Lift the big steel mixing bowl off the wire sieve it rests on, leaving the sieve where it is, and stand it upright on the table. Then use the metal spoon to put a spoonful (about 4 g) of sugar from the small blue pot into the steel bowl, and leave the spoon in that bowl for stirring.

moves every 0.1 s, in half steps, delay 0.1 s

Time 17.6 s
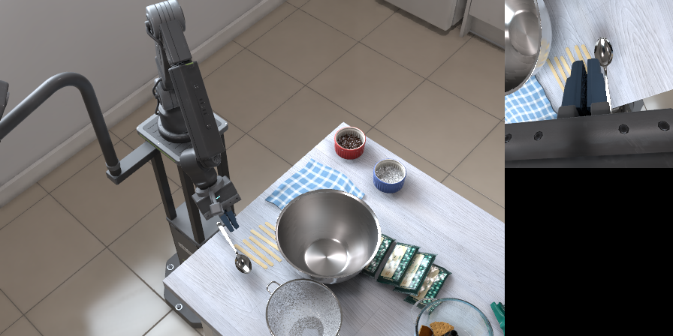C551 R471841480540583462415519452003

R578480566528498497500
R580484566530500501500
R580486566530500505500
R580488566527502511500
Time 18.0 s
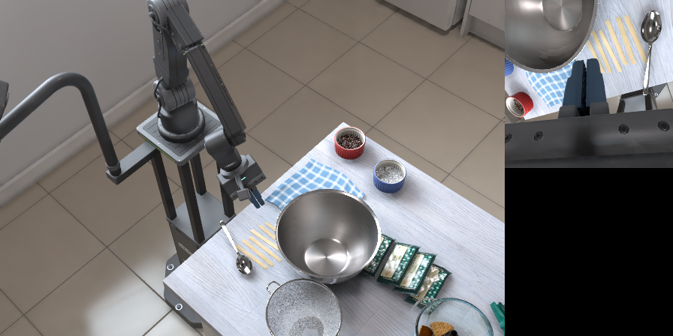C551 R487836494541589480415529455000

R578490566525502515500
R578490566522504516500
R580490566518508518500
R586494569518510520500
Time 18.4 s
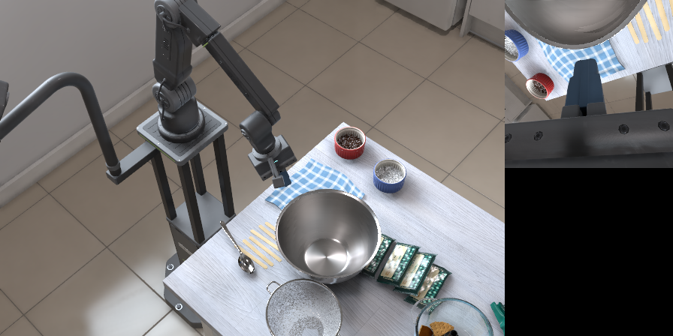C551 R504834508530595495411526462000

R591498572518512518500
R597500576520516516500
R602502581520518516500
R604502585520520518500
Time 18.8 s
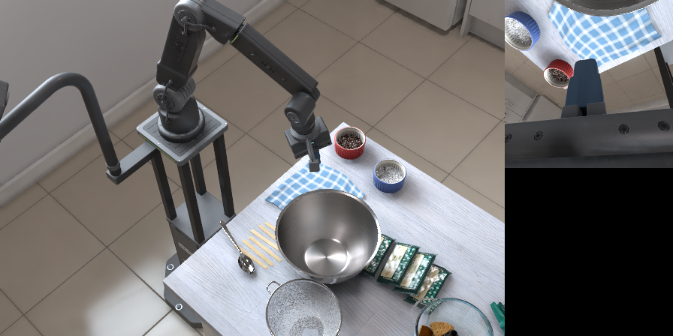C551 R524834524516598505405517474000

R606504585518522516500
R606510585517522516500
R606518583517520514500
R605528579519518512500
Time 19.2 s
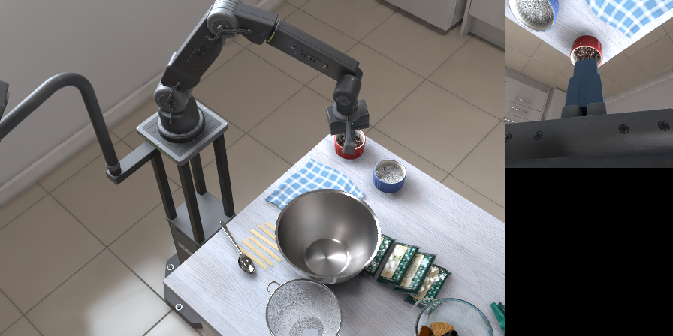C551 R546835542505599516401507490000

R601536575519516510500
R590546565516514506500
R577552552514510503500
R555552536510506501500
